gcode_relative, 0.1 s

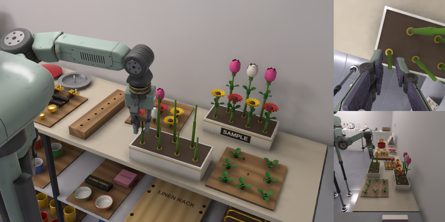R 590 -183 128, 13 2 -99, 20 -98 1, 20. Base. Camera -257 -557 799, 79 27 -55, 35 -94 4

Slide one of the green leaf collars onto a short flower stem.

G91 G1 X0.0 Y0.0 Z11.0
